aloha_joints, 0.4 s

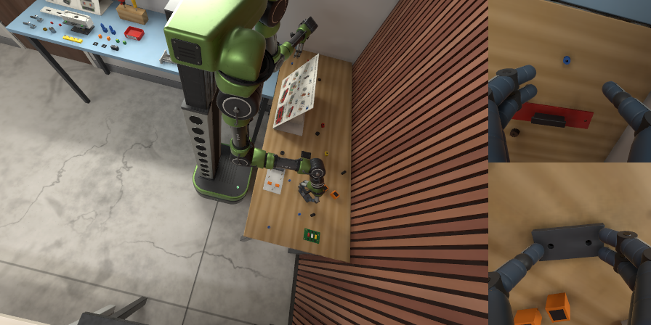R joints -2 1 96 -30 -70 -129, 517 -258 26, 0 0 -100, -70 71 0, 59, tips 0 -37 145, 12 39 147, -12 39 147. L joints 61 21 83 -24 -71 -143, 322 736 103, 0 0 -100, -11 99 0, 72, tips 0 45 145, 12 -44 147, -12 -44 147. Torso joints 699. Base. Camera 133 -630 1069, 1 41 -91, 97 21 11
[1.060, 0.358, 1.453, -0.411, -1.237, -2.497, 0.57, 0.000, 0.045, 0.145, 0.012, -0.044, 0.147, -0.012, -0.044, 0.147, -0.032, 0.011, 1.683, -0.526, -1.227, -2.252, 0.47, 0.000, -0.037, 0.145, 0.012, 0.039, 0.147, -0.012, 0.039, 0.147, 0.699, 0.000, 0.000, 0.000]

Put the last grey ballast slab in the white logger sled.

[1.060, 0.358, 1.453, -0.410, -1.237, -2.498, 0.56, 0.000, 0.045, 0.145, 0.012, -0.044, 0.146, -0.012, -0.044, 0.147, -0.031, 0.012, 1.746, -0.516, -1.281, -2.288, 0.35, 0.000, -0.018, 0.142, 0.012, 0.024, 0.145, -0.012, 0.024, 0.145, 0.699, 0.000, 0.000, 0.000]
